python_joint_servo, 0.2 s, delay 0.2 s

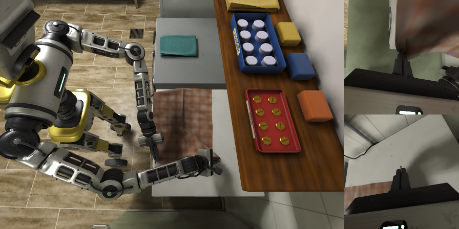R joints 58 25 -53 50 52 -39 24, 722 -234 922, 72 18 -67, 0 -97 -26, 2. L joints 73 2 -107 80 -133 16 17, 429 -221 912, 22 -81 -55, 97 12 22, 2. Torso joints 467. Camera 498 -315 1701, 1 37 -93, 100 0 1
right.servo_j([1.019, 0.442, -0.921, 0.875, 0.906, -0.689, 0.413])
right.gripper.move(0.002)
left.servo_j([1.272, 0.034, -1.867, 1.402, -2.325, 0.273, 0.302])
left.gripper.move(0.002)
torso.move(0.467)

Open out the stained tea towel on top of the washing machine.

right.servo_j([1.009, 0.435, -0.936, 0.704, 0.921, -0.571, 0.264])
right.gripper.move(0.003)
left.servo_j([1.199, -0.178, -1.934, 1.082, -2.293, 0.126, 0.306])
left.gripper.move(0.000)
torso.move(0.466)
